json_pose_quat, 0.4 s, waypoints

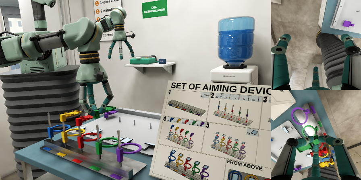R 361 -651 193, 3 -4 -100, -99 14 -3, 14, tips 0 -16 145, 13 7 145, -13 7 145. L 449 64 307, 0 0 -100, 0 -100 0, 142, tips 0 82 147, 71 -41 147, -71 -41 147. Base. Camera 455 -1375 407, 4 98 -21, 100 -6 -6
{"right": {"position": [0.361, -0.651, 0.193], "rotation": [0.004, 0.655, -0.755, 0.024], "gripper": 0.014, "thumb": [0.000, -0.016, 0.145], "index": [0.013, 0.007, 0.145], "middle": [-0.013, 0.007, 0.145]}, "left": {"position": [0.449, 0.064, 0.307], "rotation": [0.001, -1.000, -0.001, 0.001], "gripper": 0.142, "thumb": [0.000, 0.082, 0.147], "index": [0.071, -0.041, 0.147], "middle": [-0.071, -0.041, 0.147]}, "base": [0.000, 0.000, 0.000]}

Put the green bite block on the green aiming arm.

{"right": {"position": [0.361, -0.650, 0.182], "rotation": [-0.005, 0.663, -0.748, 0.016], "gripper": 0.000, "thumb": [0.000, -0.010, 0.142], "index": [0.007, 0.005, 0.142], "middle": [-0.005, 0.002, 0.141]}, "left": {"position": [0.448, 0.064, 0.307], "rotation": [0.001, -1.000, 0.000, 0.001]}}
